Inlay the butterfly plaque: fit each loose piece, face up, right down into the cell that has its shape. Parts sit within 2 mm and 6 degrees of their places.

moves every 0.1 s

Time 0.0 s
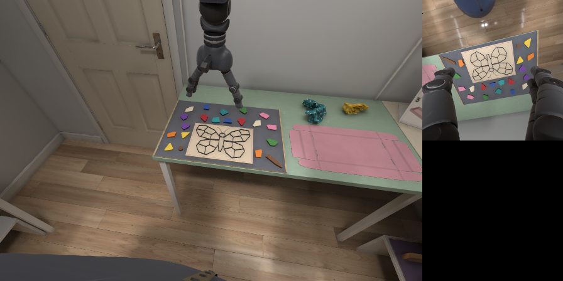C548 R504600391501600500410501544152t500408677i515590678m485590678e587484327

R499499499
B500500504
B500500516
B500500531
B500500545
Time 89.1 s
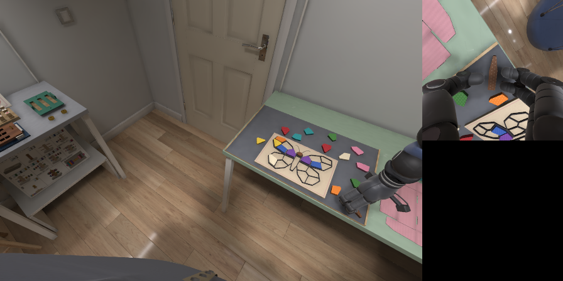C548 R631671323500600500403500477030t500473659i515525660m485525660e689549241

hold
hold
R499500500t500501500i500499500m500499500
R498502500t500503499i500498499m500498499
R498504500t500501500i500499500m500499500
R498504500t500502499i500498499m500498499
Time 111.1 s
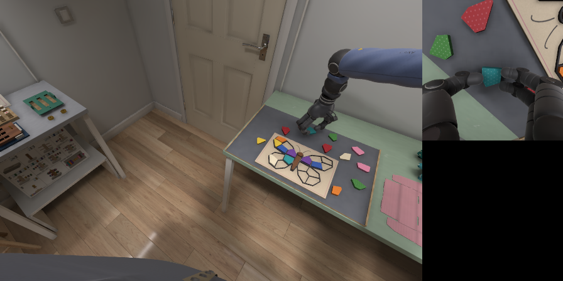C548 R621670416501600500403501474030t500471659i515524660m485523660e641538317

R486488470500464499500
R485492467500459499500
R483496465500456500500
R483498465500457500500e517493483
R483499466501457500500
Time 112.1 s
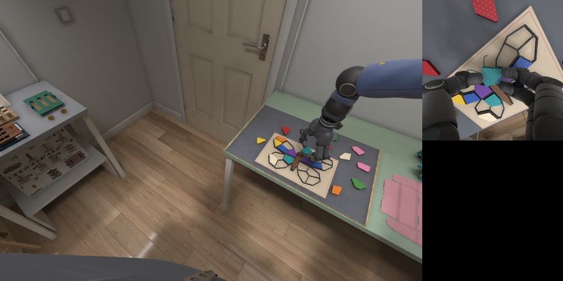C548 R605667379499600504528504404030t500471659i515524660m485523660e656522300

R485500470501462501500e515508485
R488502473500466501500e511506489
R491503480500474500500
R492503486500482500500
R495502492499490501500
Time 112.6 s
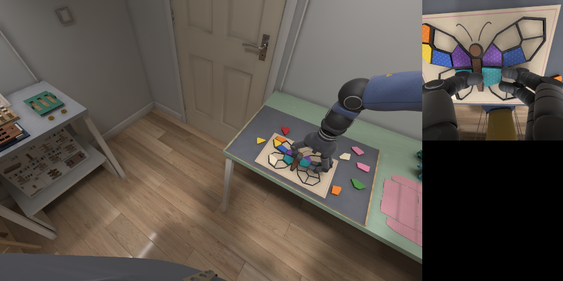C548 R599669367496600504575505435030t500471659i515524660m485523660e660523295

R497501495499495501500
hold
hold
hold
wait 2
R498499500500500499500
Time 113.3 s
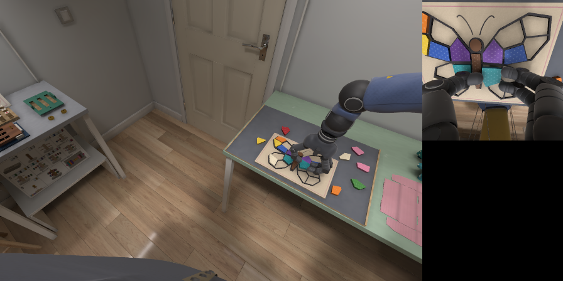C548 R598670366495600503578506438030t500471659i515524660m485523660e660523294

R498501500500500497500
R498503500500500497500
R498503499e500511503
R499502499e504514499
R500501499e505516498
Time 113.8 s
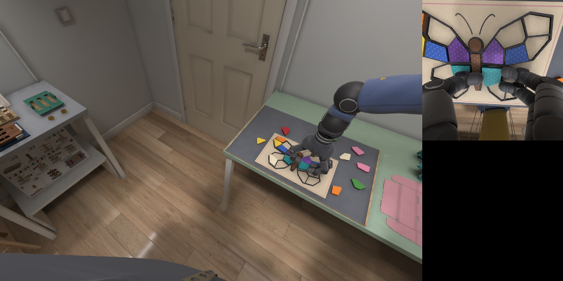C548 R598671366498600502578503438030t500471659i515524660m485523660e660525296

R499501499e504512498
Re502508500
R498500500
R499501500
hold
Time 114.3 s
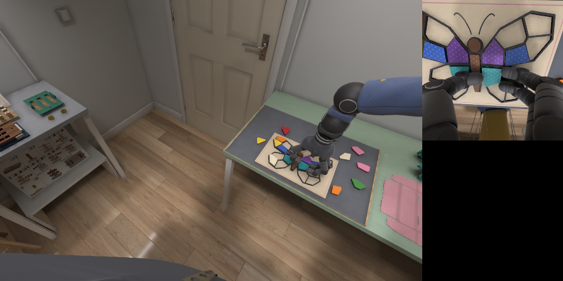C548 R598672366498600503578503438030t500471659i515524660m485523660e661528295

hold
hold
hold
Rt500502499i500497499m500499500
Rt500500501i500499500m500499500
Rt500498500i500502500m500502500
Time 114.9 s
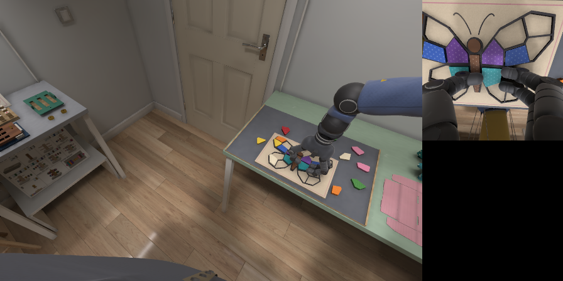C548 R598672366498600503578503438030t500471659i515524660m485523660e661528295

Rt500497500i500503500m500503500
Rt500496500i500504500m500504500
Ri500503500m500503500
Rt500497500
hold
Rt500498500
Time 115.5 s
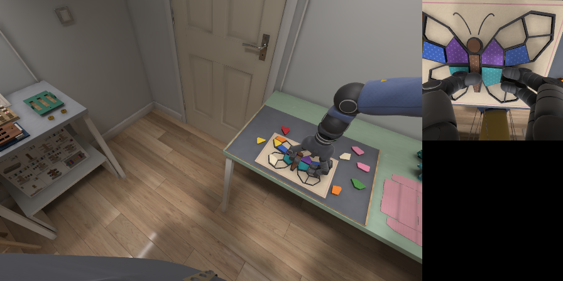C548 R598672366498600503578503438039t500466658i515529660m485527660e661528295

hold
hold
hold
Rt500499501
hold
hold
Rt500500501
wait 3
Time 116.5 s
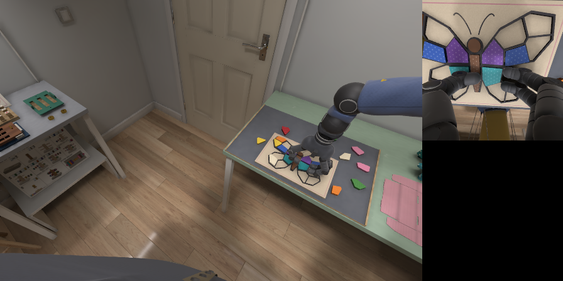C548 R598672366498600503578503438040t500466659i515529660m485527660e661528295

hold
hold
hold
R499496499
R499493500t500501500
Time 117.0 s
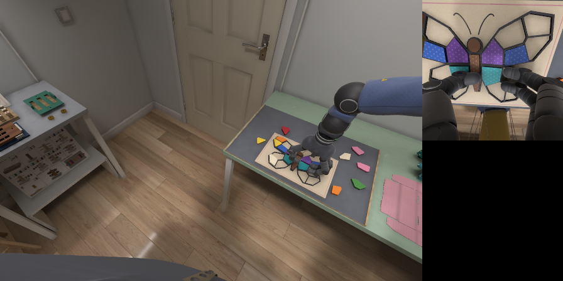C548 R598671366498600503578503438040t500466659i515529660m485527660e661528295

R503489504t500502500i500501500m500502500
R510488510499501499500t500503500
R520491519499503499500
R528496526500504499500
R536498532500504499500
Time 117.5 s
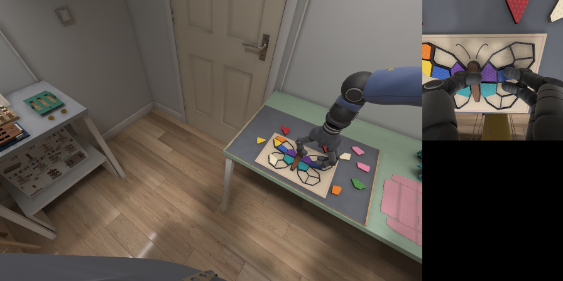C548 R609668375499600502576502435038t500469659i515530661m485529660e661526295

R540498536499504500500
R542498538500505499500e492505511
R542499538500505499500e490505513
R541498538500505499500
R540499537500505499500e490518515
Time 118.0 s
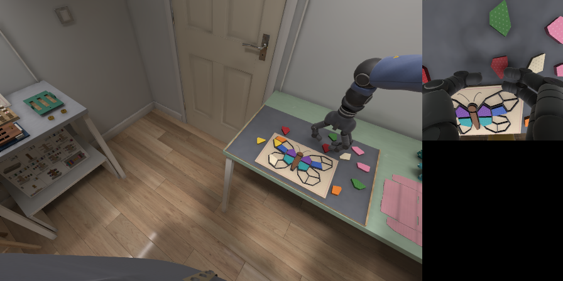C548 R632668396499600500569501428038t500469659i515530661m485529660e656529301

R537502533500505498500e491527515
R532504528500504498500
R524505522501503499500
R516504515501502499500
R509503508
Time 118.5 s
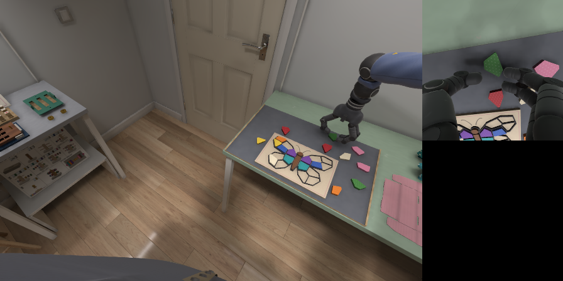C548 R647671408499600499565500424038t500469659i515530661m485529660e651538308

R504500504
R501499501
R499499500
hold
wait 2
R499499499
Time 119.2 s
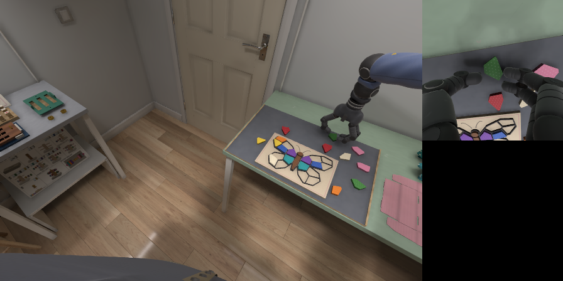C548 R648671409500600500565500424038t500469659i515530661m485529660e650538309

R499502499
R498504499
R498504500
R499504500
R499504499
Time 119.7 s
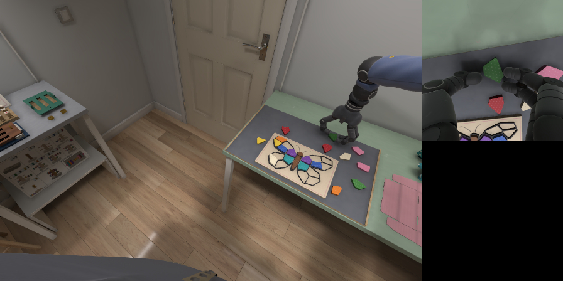C548 R648674409500600500565500424038t500469659i515530661m485529660e650540309

R499503499
R498501499
R498500500
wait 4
R499498499
hold
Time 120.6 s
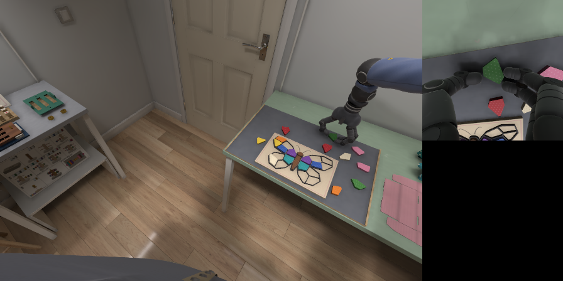C548 R647675409500600500565500424038t500469659i515530661m485529660e650541310

hold
Rt500503500i500497500m500497500
Rt500505500i500494500m500495500
Rm500495500
Rt500504500i500494500m500495500
Rt500498499i500499499m500495499
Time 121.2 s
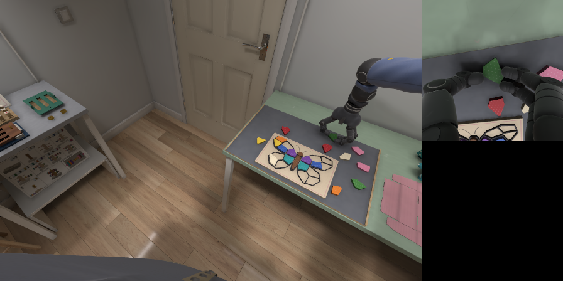C548 R648675409500600500565500424030t500473660i515525661m485524661e650541310

Rt500499499i500498499m500499500
Rt500502498i500497498m500499499
hold
Rt500504499i500497499m500498499
hold
R499496499i500496499
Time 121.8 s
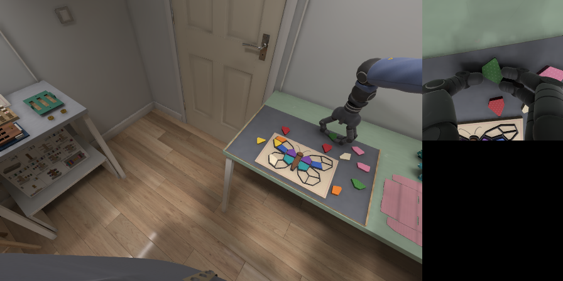C548 R647675409500600500565500424029t500472659i515525660m485523660e650541310

R499493499
R495489495500498500500
R490487489500495500500
R483485479500489500500
R477485469500484500500
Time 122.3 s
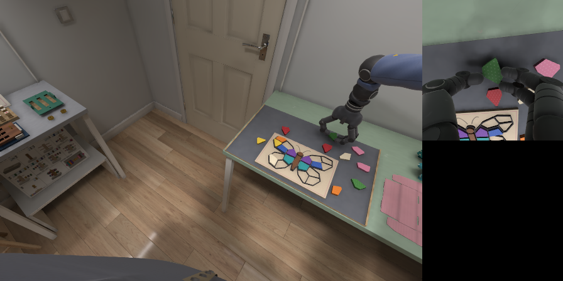C548 R644670404500600500572500430029t500472659i515524661m485523660e653536305

R470487461500479500500
R465491456499476500500i500496498
R463495454499475501500m500497499e511484483
R463498454499475501500t500504498
R464499453499475501500
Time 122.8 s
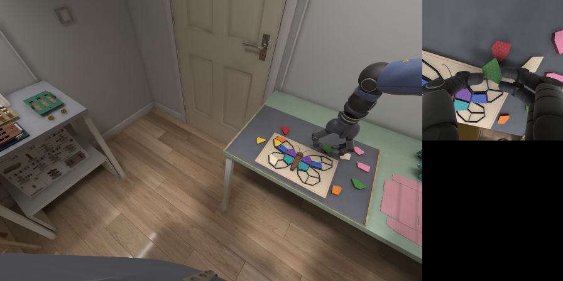C548 R626666382500600501595500467029t500472659i515524660m485523660e661525294

R462500452499475501500e513503484
R466501456499477501500e513511486
R470503462498480501500
R476505471498484501500
R482505479499489500500
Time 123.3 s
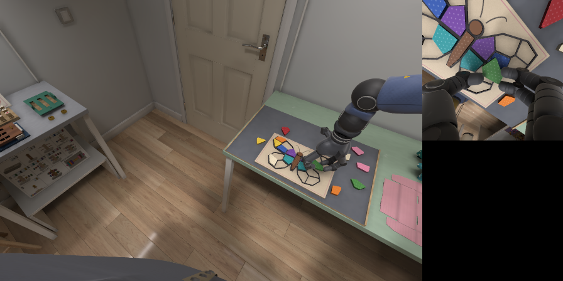C548 R609668360499600499600501507029t500472659i515524660m485523660e666525288

R489503487499493500500
R494501493499496501500
R497500496
R498499498500500500500
hold
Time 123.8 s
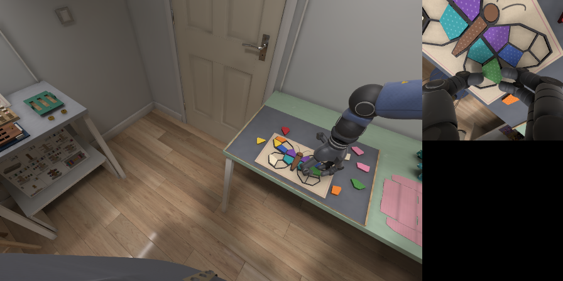C548 R606670356499600499599501514029t500472659i515524660m485523660e666526288

hold
hold
R499499500
R499501499501499500500
R499503499501498500500
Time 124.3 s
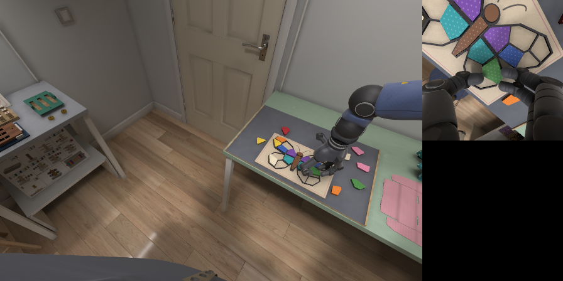C548 R606670356499600499599501515029t500472659i515524660m485523660e666526287

R499504499
R499503500
R499502500
hold
R499500499
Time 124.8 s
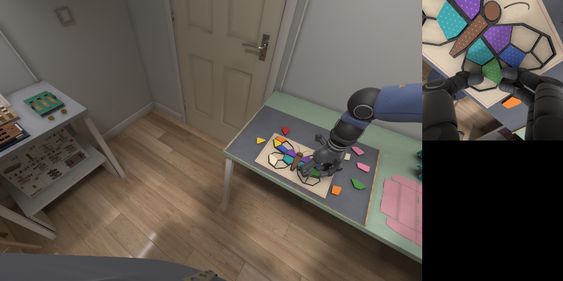C548 R606672356499600499599501516029t500472659i515524660m485523660e666527288

R499500499
R499501499
hold
hold
hold
Rt500502499i500497498m500498499
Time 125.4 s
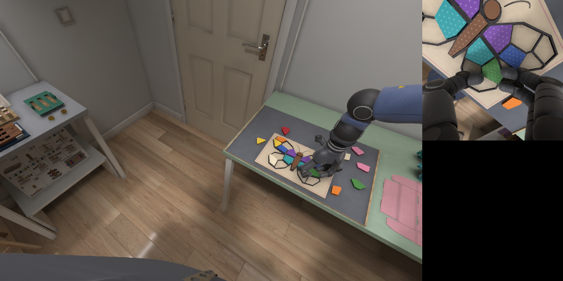C548 R606673356499600500599501516029t500472659i515524660m485523660e666528288

Rt500501500i500499500m500499500
Rt500499500i500501500m500501500
Rt500497500i500503500m500503500
Rt500496500i500505500m500505500
Rt500495500i500507500m500509500
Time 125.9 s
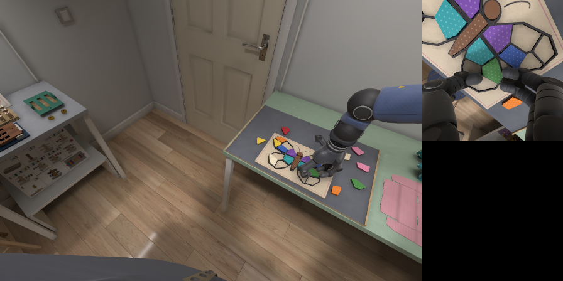C548 R606673356499600500599501516036t500469659i515528660m485526660e666528288

Rm500507500
hold
hold
hold
R498496500t500501500
R499493499500501500500
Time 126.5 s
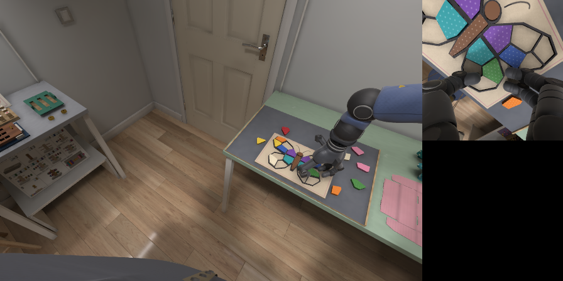C548 R606672356499600500599501516043t500466659i515532660m485532660e666528288

R502489498500505500500
R507488498500510500500
R514490497500518500500
R519494495500527500500e511504484
R524497493500533500500e514506479
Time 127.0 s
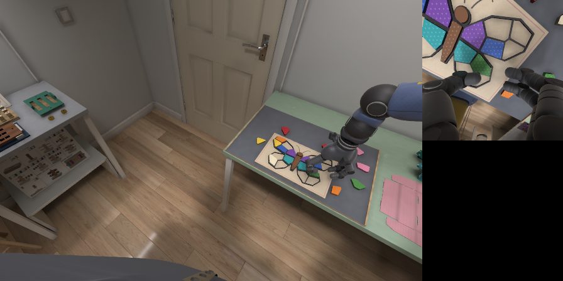C548 R613668354499600500598501482043t500467659i515532660m485532660e670527282

R528498493500537499500e514509479
R529498492500539499500e515511477
R528498492500539500500e514510477
R528499492500539500500e512510479
R529498493500539500500e512510478
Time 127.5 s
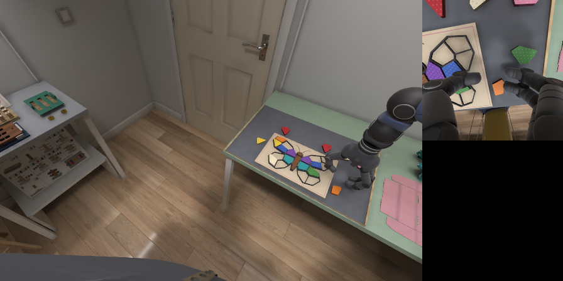C548 R629668350499600501560501420043t500467659i515532660m485532660e678531269

R529499493500539500500e511511479
R528501492499539499500e510510481
R525502493499535499500e508511485
R521503495500530500500e507511486
R516504495500523500500e505510490
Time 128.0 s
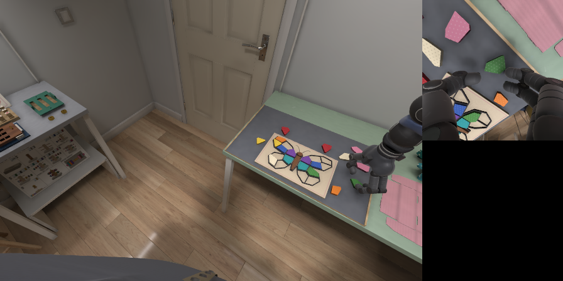C548 R643670347499600500499500400043t500467659i515532660m485532660e683536259

R511505496500516499500e503507494
R507503498500509499500
R503501499500505500500
hold
hold
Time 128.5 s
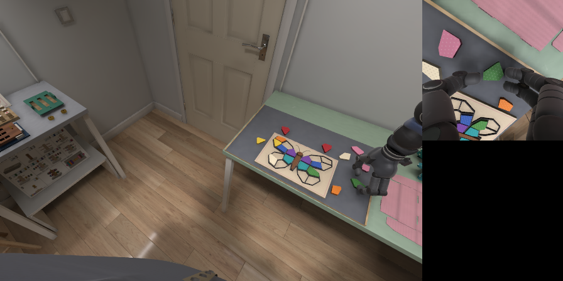C548 R646671346500600500486500401043t500467659i515532660m485532660e684537257

hold
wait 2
R499500499
R498502499
R498504500
R498504500
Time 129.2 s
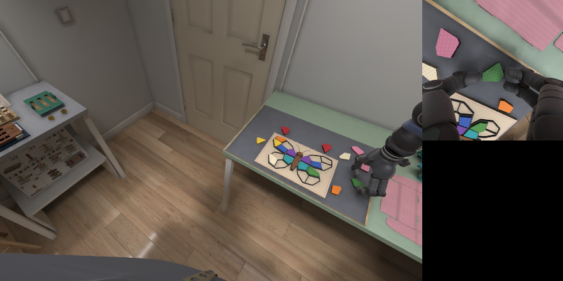C548 R646673346500600500486500401043t500467659i515532660m485532660e684538257

R498503500
R499503500
R499503499
R499502499
hold
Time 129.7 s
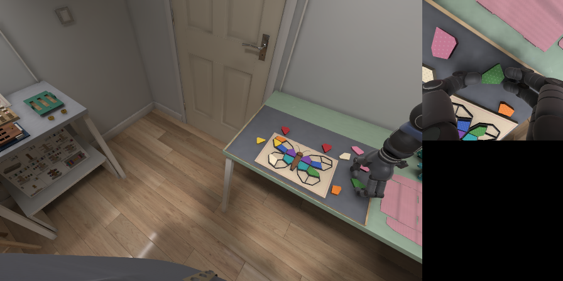C548 R646675346500600500486500401043t500467659i515532660m485532660e684540258

R498499500
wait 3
R499499499
hold
hold
R499499500
hold
hold
Rt500505500i500495500m500495500
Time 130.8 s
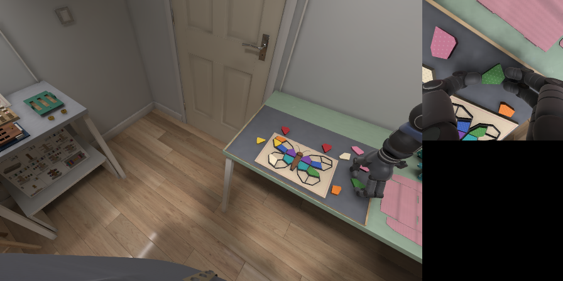C548 R646675346500600500486500401043t500467659i515532660m485532660e683540258

Rt500506500
Ri500495500m500495500
Rt500500499i500495500m500495500
Rt500498500i500499500m500495500
Ri500500499m500498500
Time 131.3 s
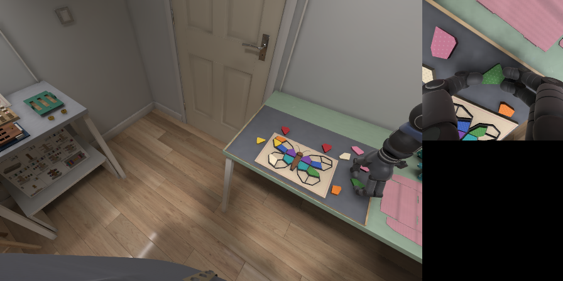C548 R646675346500600500486500401034t500470659i515527661m485525661e684540258

Rt500501499i500499499m500500499
Rt500503499i500497499m500499499
Rt500502499i500498499m500500499
R499498499t500502499i500497499m500499499
R499495499t500503499m500498499
R498492500500499499500
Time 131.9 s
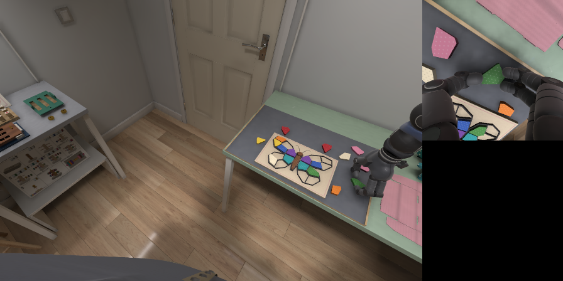C548 R646674346500600500486500401033t500470658i515527660m485525660e684540257

R492489503500498499500
R485487507500496500500
R473485512499493500500
R463485517499490500500e485491532
R454488522499487500500
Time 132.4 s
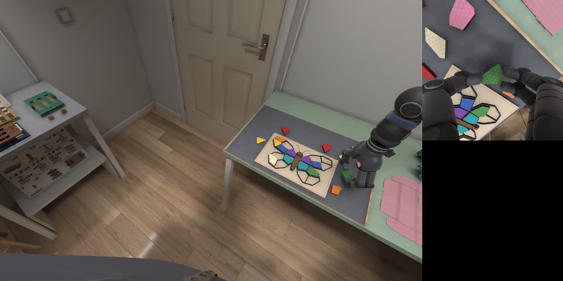C548 R633668353500600499499499400033t500470658i515527660m485525660e680536266

R448492524498486500500
R446496525498486500500
R447498525499485500500e471499547
R447499525499485500500e469498546
R446498525499485500500e467498544
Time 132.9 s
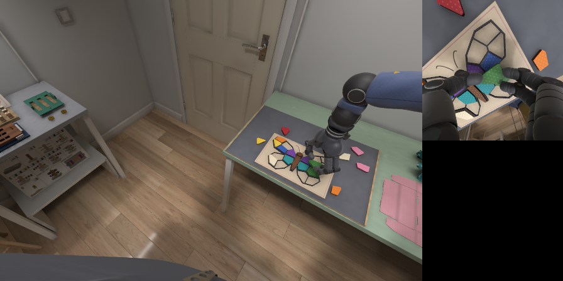C548 R605667367501600496527496404033t500470658i515527660m485525660e665534291

R445499524499485499500
R448499524500486499500
R452500522500487500500
R459502519500489500500
R468503514500491500500
